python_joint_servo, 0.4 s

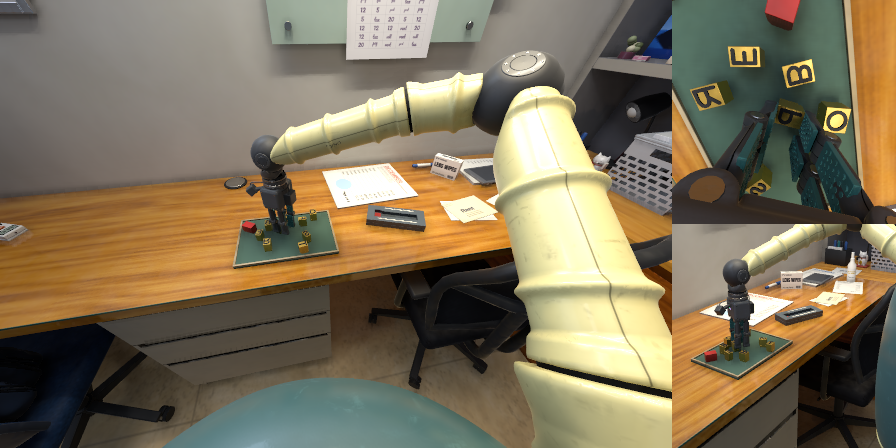R joints 117 8 68 99 115 70 8, 649 181 44, 0 0 -100, 95 -31 0, 25. Torso joints 426. Camera 134 2 511, 74 2 -67, 3 -100 0
arm.servo_j([2.040, 0.146, 1.179, 1.721, 2.013, 1.217, 0.145])
arm.gripper.move(0.025)
torso.move(0.426)

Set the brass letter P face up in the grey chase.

arm.servo_j([2.095, 0.173, 1.209, 1.711, 2.071, 1.270, 0.180])
arm.gripper.move(0.000)
